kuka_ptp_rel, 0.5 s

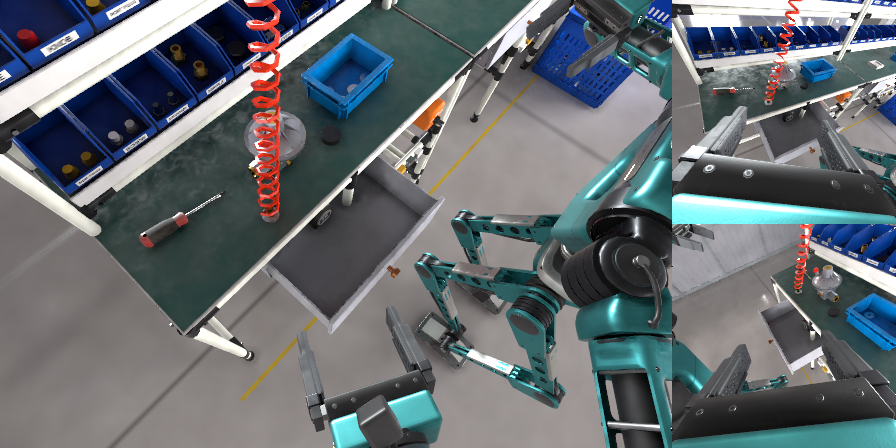R joints 60 39 -15 141 -84 87 22, 310 -67 499, 29 81 -51, 93 -36 -4, 94. L joints 88 129 -65 99 -32 76 -57, 258 523 511, 76 -46 -45, -53 -85 -3, 94. Torso joints 66. Camera 244 586 944, 24 -32 -91, -74 -67 4

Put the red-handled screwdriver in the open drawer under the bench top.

R: PTP_REL {A1 0.75, A2 -0.12, A3 -0.13, A4 -0.42, A5 0.28, A6 0.16, A7 0.21}
L: PTP_REL {A1 -0.40, A2 -0.19, A3 0.83, A4 -0.34, A5 0.12, A6 0.32, A7 0.40}
SET_torso({t1 -46.8})
